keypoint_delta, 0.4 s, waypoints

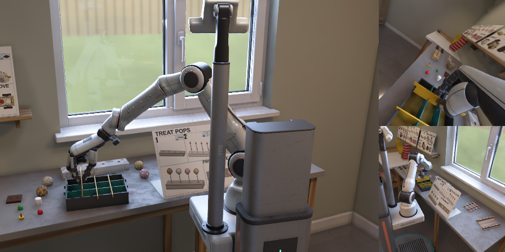R -441 729 1550, -13 99 1, -96 -12 -26, 0, tips 21 57 176, 34 75 178, 8 76 177, -14 61 79, -31 59 72. Base. Camera 832, 0 30 95, 100 -2 0

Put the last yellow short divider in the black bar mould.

R500509501t501515495i498493497m500494497r500500500l501500501
